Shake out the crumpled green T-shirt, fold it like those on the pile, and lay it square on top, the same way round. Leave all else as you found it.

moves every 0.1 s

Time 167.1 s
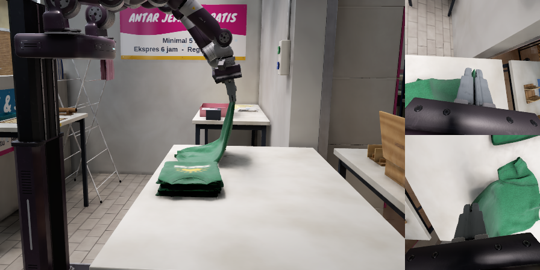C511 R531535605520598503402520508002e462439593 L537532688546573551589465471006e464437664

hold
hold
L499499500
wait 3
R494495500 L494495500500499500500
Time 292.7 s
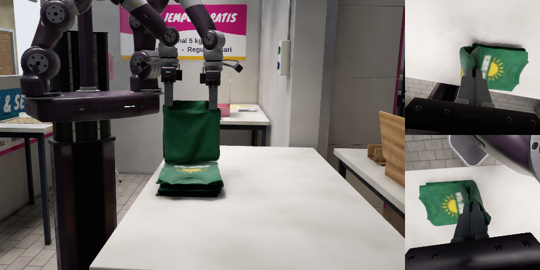C511 R473538578500600501494499600004e418440566 L511541578500600502495502400005e470431600

R499510488504500500500 L499509488503500500500
R499510488503500500500 L499508489503500499500
R498510489502500500500 L498509490
R498509489502500500500 L499509490502500500500
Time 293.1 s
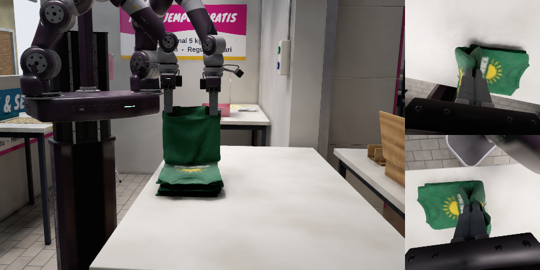C511 R473542573499600506494494600004e420441563 L511546574500600506496506400005e474433595

R498509489503499499500 L499508489503500500500
R499508489503499499500 L499507489
R499508489503500500500 L498507489502499500500
R499508489502500500500 L499508489502499500500
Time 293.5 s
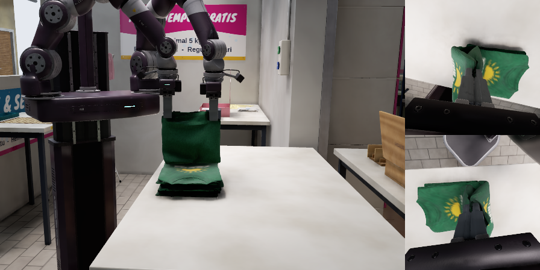C511 R473546569500600510493490599004e422443560 L511549569500600510497510401005e477436590

R499508488502500500500 L499507489502500500500
R498507488503500500500 L499507489502500500500
R498507488503500500500 L499507489503500500500
R498508489502499500500 L499507489
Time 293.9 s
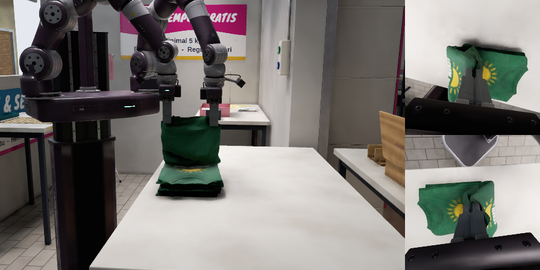C511 R473550563500599514493486599004e423444556 L511553564499599513497513401005e480440584

R499508489502499500500 L498507489502500499500
R499508489503500500500 L498506489502499499500
R498508489503500500500 L498506489503499500500
R498508488502499499500 L499507489
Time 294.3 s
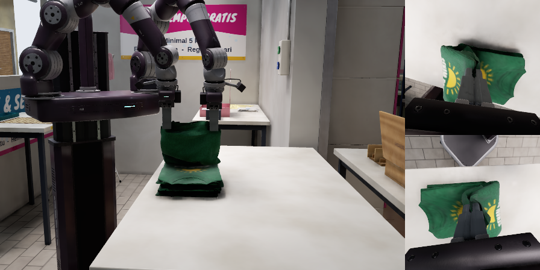C511 R473554559499598517492483598004e426447552 L511556560499599517498517401005e481443579

R498508489502499499500 L499507489502500500500
R498508490503500500500 L498507490503500500500
R499508490503500500500 L498508490
R499509489 L499509491502500500500
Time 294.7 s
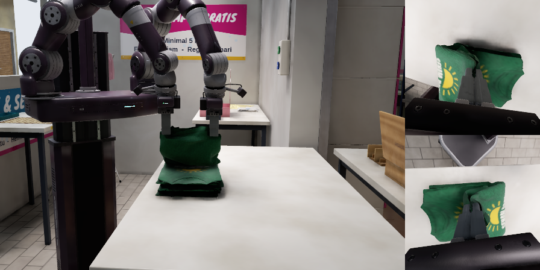C511 R473557554499598521491479597004e427449548 L511560555499598520498520402005e483447574

R498510490502499500500 L499508491502499500500
R499509490 L499508490502499499500
R499509490502500500500 L498509491502500499500
R498510490502500500500 L498509491502500500500
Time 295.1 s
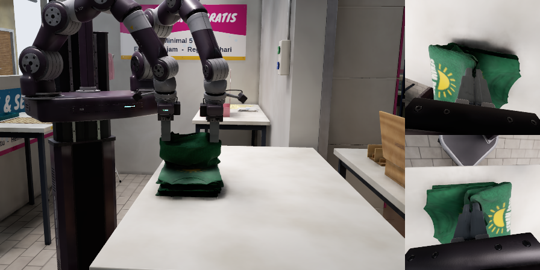C511 R473561550499597523490477597004e430453545 L511563551499597523500523403005e484451569

R498510491502499500500 L499509491
R499511491502499500500 L499509491502499500500
R499510491502500500500 L499509491
R498511491502500500500 L499509491502500500500
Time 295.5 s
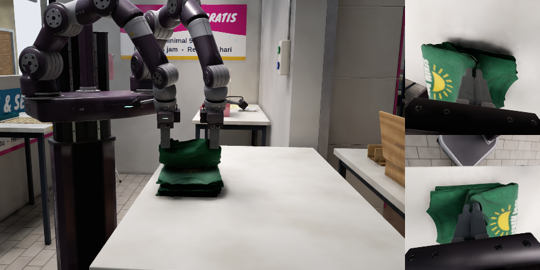C511 R473567545498597526490474596004e432457541 L511568547499597526500526403005e486456565

R499510491502500499500 L499509492502500500500
R499510492502500499500 L499510492
R498510491502500500500 L499510492502499500500
R498511491502499500500 L498510492
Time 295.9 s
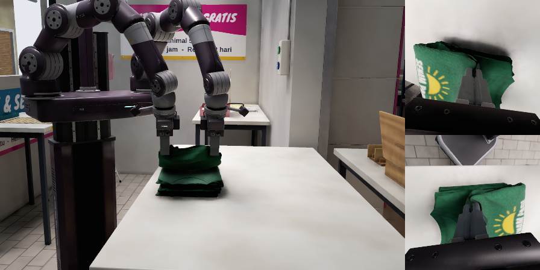C511 R473571541498596529490471595004e433461537 L511573544498596529501529404005e487461561

R499512492502499500500 L498510492502500500500
R499511492502500500500 L499510492502500499500
R499510493502500500500 L499510493502500499500
R498509494 L499508494
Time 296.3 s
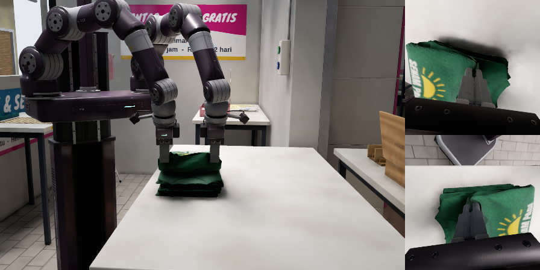C511 R473576538498595532489468594004e435466534 L511578540498595532501532405005e487467556

R498506496501500500500 L499505495501500500500
R499503498 L499502498
hold
hold
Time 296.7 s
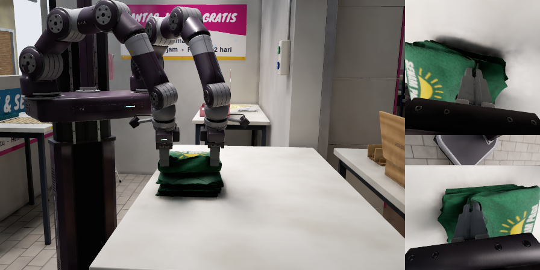C511 R473578536498595533489467594004e436468532 L511579539498595532501532405005e488469555

hold
hold
R498499499 L499500499
R498500498 L499500497
R499501496 L498501495500501500500
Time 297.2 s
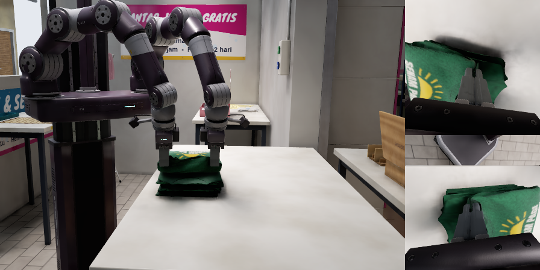C511 R472578536498595532489467594004e436468532 L511580538498595532501532405005e488470555

R499501495500501499500 L498501494
R499502495 L499502494500502500500
R498502496500502500500 L499502494
R499503496 L499503494
